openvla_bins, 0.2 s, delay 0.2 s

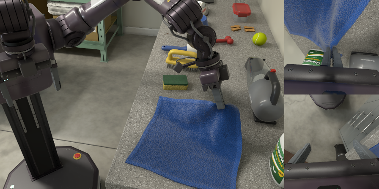R -281 -4 679, -1 79 62, 83 -34 44, 110. L 234 28 776, 35 88 33, 34 -45 83, 5. Camera 1527, 1 -79 -62

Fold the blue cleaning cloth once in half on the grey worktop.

128 128 128 128 128 128 255 126 141 110 124 128 126 0
